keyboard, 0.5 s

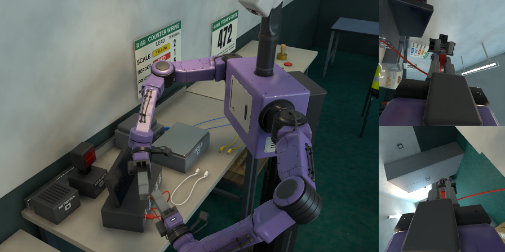R -132 764 855, 13 36 -92, 1 93 36, 20. L -91 768 844, -51 -30 80, -1 -93 -36, 16. Base. Camera 992, 1 52 85, 100 -1 0

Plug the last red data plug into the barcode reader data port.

R> a21 r18 w51 i5 q7 j7 L> a3 r2 s33 k13 e7 j8 x16
